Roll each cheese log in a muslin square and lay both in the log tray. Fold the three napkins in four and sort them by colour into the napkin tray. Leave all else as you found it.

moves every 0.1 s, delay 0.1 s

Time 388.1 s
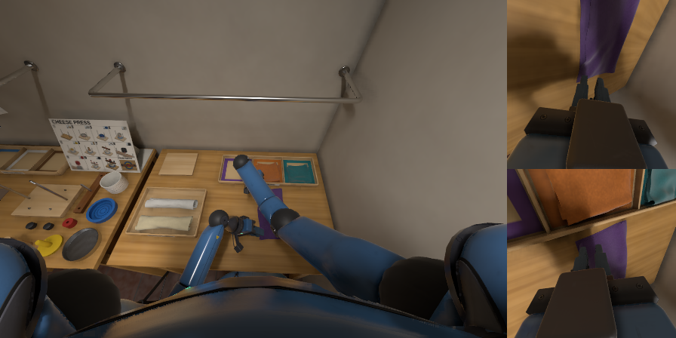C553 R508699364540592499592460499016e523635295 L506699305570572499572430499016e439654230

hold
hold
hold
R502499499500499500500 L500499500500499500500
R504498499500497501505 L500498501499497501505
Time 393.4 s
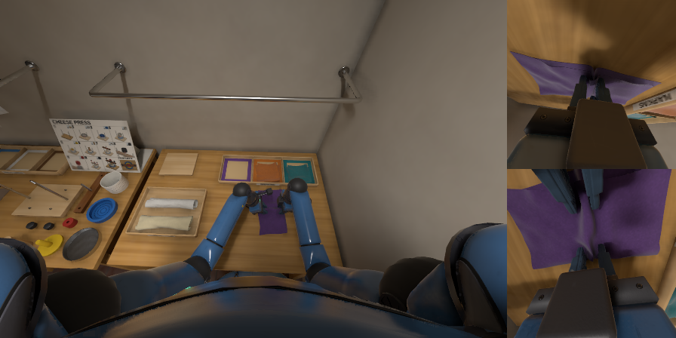C553 R532708337484599500494500600020e550654259 L513707337546589503494499600020e452652263

R500502505 L499504504
R500502505499500500492 L499504505501500501494
R500502505 L500504505
R500503504500500500495 L500503504500500501494
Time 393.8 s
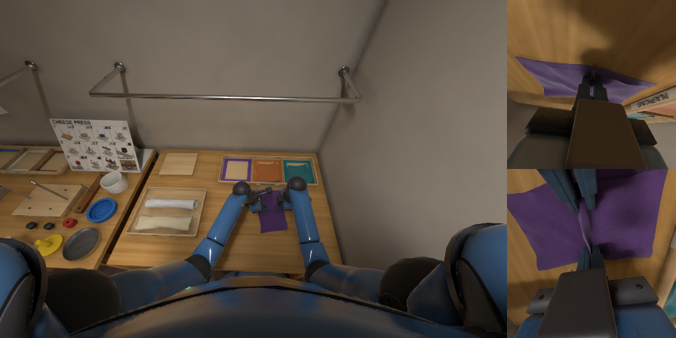C553 R532708339484599499494500600006e549654260 L513707338546589504494499600011e453652264

R500502504 L500503504500500500494
R500502504 L499503504500500500495
R500503505 L499504504500500501495
R500503505 L499504505500500501495
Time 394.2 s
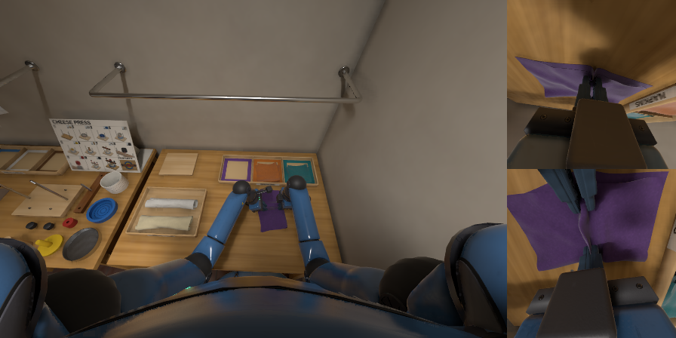C553 R532708340484599499494500600002e549654262 L513707340546589504495499600010e453652265

hold
hold
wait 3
R500502501 L500502501
R501501501 L500501501
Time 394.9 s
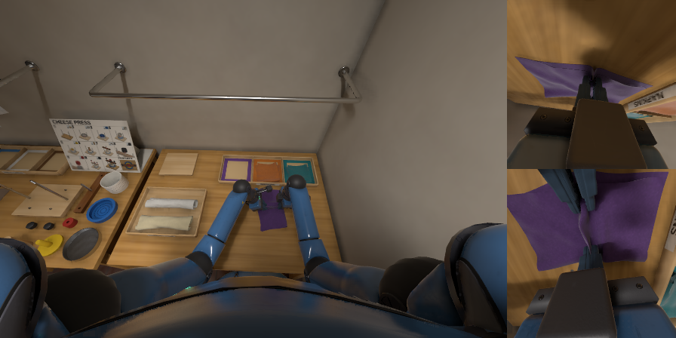C553 R532708341484599499494500600003e549654262 L512707340546589504495499600010e453652266

R501500501 L500500501
hold
L500499500
hold
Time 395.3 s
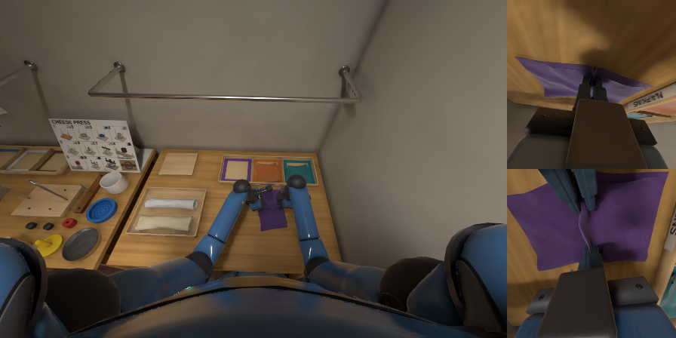C553 R532708340484599499494500600003e549654262 L512707340545589503495499600010e453652265

L500500500
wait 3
L500499499500500500515
L500499498
L500499497
